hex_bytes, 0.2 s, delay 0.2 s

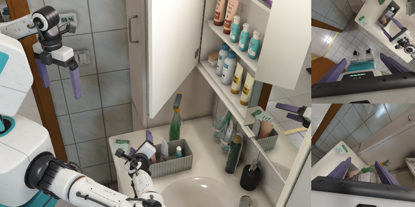R -60 951 926, -3 37 93, 65 -70 30, 91. L -323 652 888, 0 100 0, 88 0 -47, 128. Camera 1170, 0 63 78, 100 0 0

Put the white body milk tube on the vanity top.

76383489360774AA5344B800800800800800800000
